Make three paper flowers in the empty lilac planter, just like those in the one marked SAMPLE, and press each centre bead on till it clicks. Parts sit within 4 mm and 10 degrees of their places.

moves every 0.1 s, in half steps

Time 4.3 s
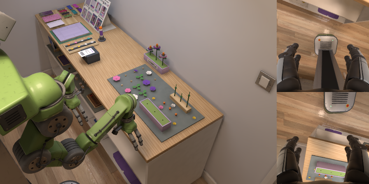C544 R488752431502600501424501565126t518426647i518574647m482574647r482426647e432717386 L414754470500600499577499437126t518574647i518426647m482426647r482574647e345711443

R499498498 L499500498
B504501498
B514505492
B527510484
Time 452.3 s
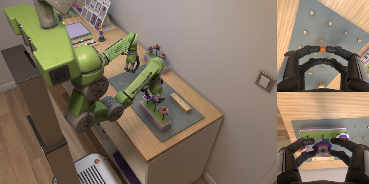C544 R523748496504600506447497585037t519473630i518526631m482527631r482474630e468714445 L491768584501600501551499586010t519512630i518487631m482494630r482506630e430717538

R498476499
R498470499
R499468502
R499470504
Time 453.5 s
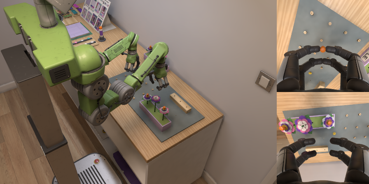C544 R530740518503600503451499587033t519475630i518525630m482524630r482475630e481703463 L491768584501600500551499586010t519512630i518487631m482494630r482506630e430716538

R511518570498506499500i500498499m500498499r500502499 L498500499
R508524570501506498500t500502499i500497499m500497499r500503499
R505530568501506498500t500500501i500499500m500499500r500500501
R502534566500504500500t500502500i500497500m500497500r500503500
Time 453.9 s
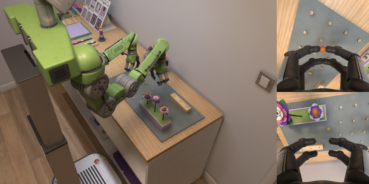C544 R532745533502600501455501589030t519477630i518522629m482522630r482478630e486703475 L491769584501600500551499586010t519512630i518487631m482494630r482506630e430716538

R500540557500504500500t500501501i500500501m500500501r500500501
R499550549501504498500t500502500i500498500m500498500r500502500
R498562530i500501501m500501501r500499501
R496572512
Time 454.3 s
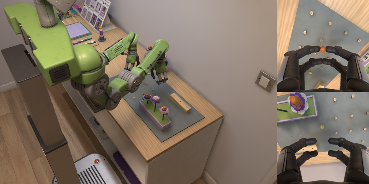C544 R532755543502600499457502590027t519478630i518521630m482521630r482479630e488704482 L491769584501600500551499586010t519512630i518487631m482494630r482506630e430716538

R497576498
R499576492
R498574489
R497572488
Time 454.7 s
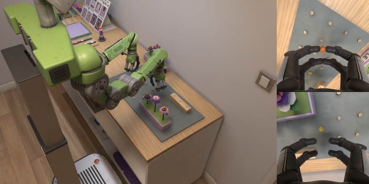C544 R532771543502600500457501590028t519478630i518522631m482522631r482478631e488710481 L491768584501600500551499586010t519512630i518487631m482494630r482506630e430716538

R497568488
R497560488
R495546489
R496530492
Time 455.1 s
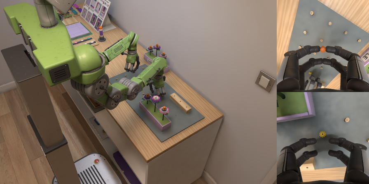C544 R531783541502600500457501590028t519478630i518522631m482522631r482478631e487715480 L491769584501600500551499586010t519512630i518487631m482494630r482506630e430716538

R498514493
R498504496
hold
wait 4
R497500498
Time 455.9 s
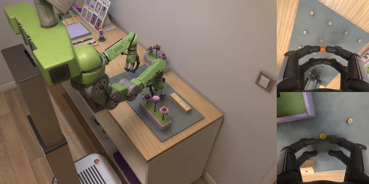C544 R531785541503600500457501590028t519478630i518522631m482522631r482478631e487716479 L491769584501600500551499586010t519512630i518487631m482494630r482506630e430716538

R497504498
R496510499
R496514499
R498516499
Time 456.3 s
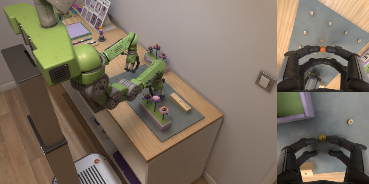C544 R530788541503600500457501590028t519478630i518522631m482522631r482478631e487716479 L491769584501600500551499586010t519512630i518487631m482494630r482506630e430716538

R500514497
R500512497
R498510496
hold
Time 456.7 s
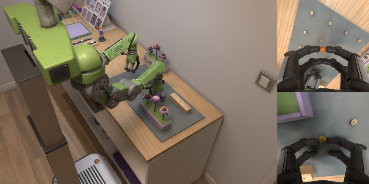C544 R530790541503600500457501590028t519478630i518522631m482522631r482478631e487716480 L491769584501600500551499586010t519512630i518487631m482494630r482506630e430716538

hold
hold
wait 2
R500500497
R501502498i500499500m500499500r500501500
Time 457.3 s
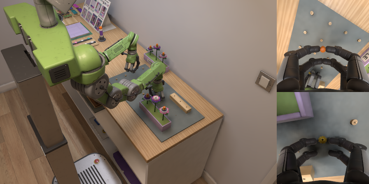C544 R531791541503600500457501590028t519478630i518522631m482522631r482478631e487716480 L491769584501600500551499586010t519512630i518487631m482494630r482506630e430716538

Rt500501500
hold
hold
Rt500504500i500495500m500495500r500505500
hold
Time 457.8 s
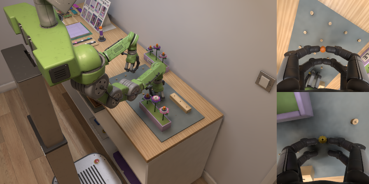C544 R531791541503600500457501590022t519481630i518519631m482519631r482481631e487716480 L491769584501600500551499586010t519512630i518487631m482494630r482506630e430716538

Rt500504500i500495500m500495500r500505500
Rt500503500i500495500m500495500r500505500
Rt500503500i500495500m500496500r500505500
Rt500498500i500499500m500499500r500501500
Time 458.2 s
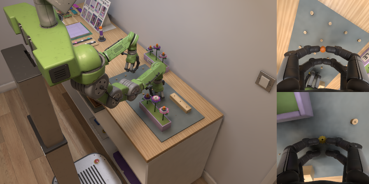C544 R531791541503600500457501590015t519484631i518515631m482513631r482487631e487716480 L491768584501600500551499586010t519512630i518487631m482494630r482506630e430716538

Rt500500499i500497498m500498498r500502498
hold
Rt500502500i500496499m500497499r500503499
Rt500502500
hold
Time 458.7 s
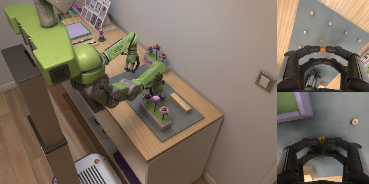C544 R531791541503600500457501590014t519484631i518513631m482510629r482489629e487716480 L491768584501600500551499586010t519512630i518487631m482494630r482506630e430716538

Rt500502499
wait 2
R498498496
R498496496
R498494499
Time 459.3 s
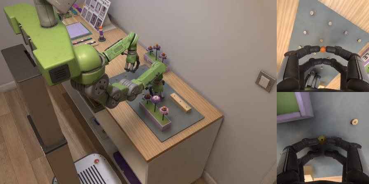C544 R531791541503600500457501590014t519484630i518513631m482510629r482490629e487716480 L491769584501600500551499586010t519512630i518487631m482494630r482506630e430716538

R498490499
R498488499
hold
hold
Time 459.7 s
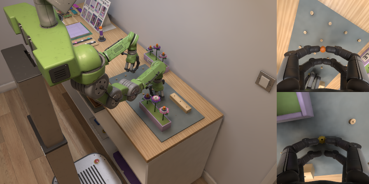C544 R531789541503600500457501590014t519484630i518513631m482510629r482490629e487716480 L491768584501600500551499586010t519512630i518487631m482494630r482506630e430716538

hold
R500490497
R500484497
R500478497
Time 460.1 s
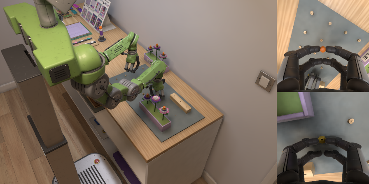C544 R531788541503600500457501590014t519484630i518513631m482510629r482490629e487716480 L491769584501600500551499586010t519512630i518487631m482494630r482506630e430716538

R497474498
R498460499
R498450499
R502440501
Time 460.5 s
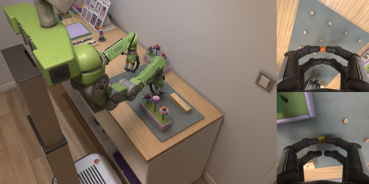C544 R531779541503600501457501590014t519484630i518513631m482510629r482490629e486715479 L491769584501600500551499586010t519512630i518487631m482494630r482506630e430716538

R503436502
R504432505
R504432505502498501500
R504430505
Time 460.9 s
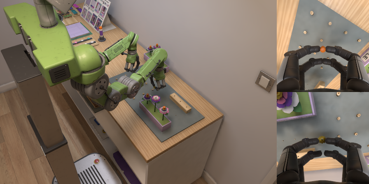C544 R532765543503600502456500590014t519484630i518513631m482510629r482490629e487711480 L491769584501600500551499586010t519512630i518487631m482494630r482506630e430716538

R502432501
R500432493
R499436484
R499438474500498500500
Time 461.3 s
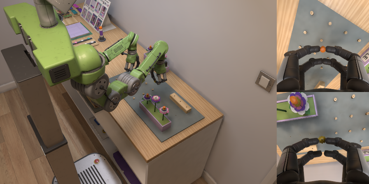C544 R532752541503600502456500590014t519484630i518513631m482510629r482490629e488706480 L491769584501600500551499586010t519512630i518487631m482494630r482506630e430716538

R498440466
R497446456
R499454447
R499466440500500500500
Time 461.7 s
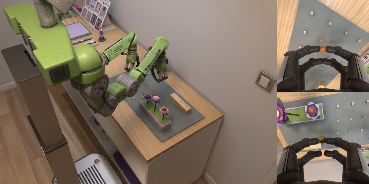C544 R532742533503600503455499589014t519484630i518513631m482510629r482490629e486704475 L491769584501600500551500586010t519512630i518487631m482494630r482506630e430716538

R497476436
R498486432499498502500
R498492432499498502500
R496496430
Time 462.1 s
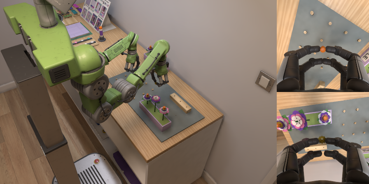C544 R531739519503600504454498589013t519484630i518513631m482510629r482490629e483704466 L491768584501600500551499586010t519512630i518487631m482494630r482506630e430716538

R493496431
R493496431
R493500431499498502500
R493506435
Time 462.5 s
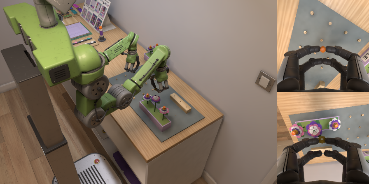C544 R530738506503600504454498589013t519484630i518513631m482510629r482490629e478705456 L491768584501600500551499586010t519512630i518487631m482494630r482506630e430716538

R496512445
R499518464e485496477 Le502502501
R499522484
R501520496
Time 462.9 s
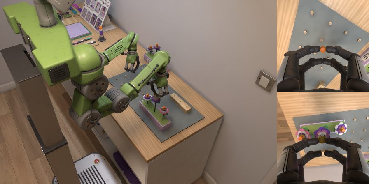C544 R530742500502600504454498589013t519484630i518513631m482510629r482490629e475705451 L491768584501600500551499586010t519512630i518487631m482494630r482506630e430716538

R500514500
R500506500
R498502499
hold
hold
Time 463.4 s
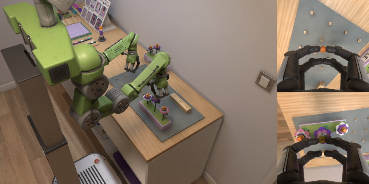C544 R530744500502600503454498589013t519484630i518513631m482510629r482490629e475706451 L491768584501600500551499586010t519512630i518487631m482494630r482506630e430716538

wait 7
R497500498
R496500499
R497500500
hold
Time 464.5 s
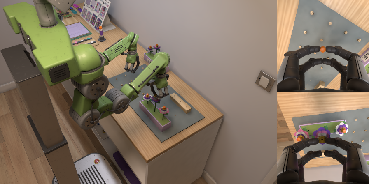C544 R530744500502600503454498589013t519484630i518513631m482510629r482490629e475707451 L491768584501600500551499586010t519512630i518487631m482494630r482506630e430716538

R498500499
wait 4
R498500499
hold
R498502499
hold
R498502499
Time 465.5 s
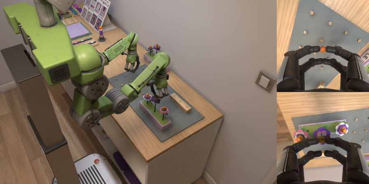C544 R530744500502600503454498589013t519484630i518513631m482510629r482490629e475707451 L491768584501600500551499586010t519512630i518487631m482494630r482506630e430716538

R498502499
R498502499
R498502499501500498500
R498502499
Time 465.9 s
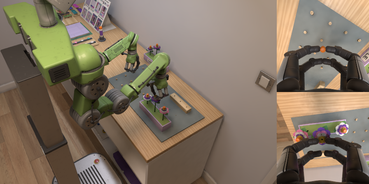C544 R530745500502600504454498589013t519484630i518513631m482510629r482490629e475708451 L491768584501600500551499586010t519512630i518487631m482494630r482506630e430716538

hold
hold
R500500497
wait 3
R498500499
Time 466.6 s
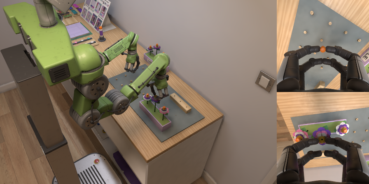C544 R530746500503600504454498589013t519484630i518513631m482510629r482490629e475708451 L491768584501600500551499586010t519512630i518487631m482494630r482506630e430716538

R497502498
R497504498
R498506499
R498506499
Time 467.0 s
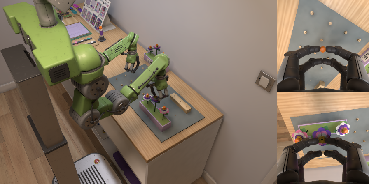C544 R530747500503600504454498589013t519484630i518513631m482510629r482490629e475709451 L491768584501600500551499586010t519512630i518487631m482494630r482506630e430716538

R498504499
hold
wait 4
Rt500501500i500499500
R498500499t500499500i500501500m500501500r500499500
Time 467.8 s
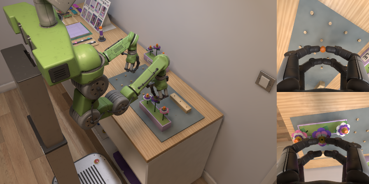C544 R530747500503600504454498589014t519484631i518513631m482510629r482490629e475709451 L491768584501600500551499586010t519512630i518487631m482494630r482506630e430716538

Rt500498500i500502500m500502500r500498500
Rt500497500i500503500m500503500r500497500
Rt500499500i500503500m500505501r500495501
Rt500501500m500505501
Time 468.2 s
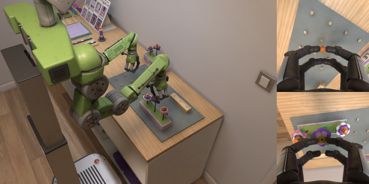C544 R530747500503600504454498589019t519482631i518516631m482514630r482486630e475709451 L491768584501600500551499586010t519512630i518487631m482494630r482506630e430716538

Rr500497501
Rt500499500i500502500m500504501r500496501
Rt500495500i500505499m500506500r500494500
Rt500496500m500505500
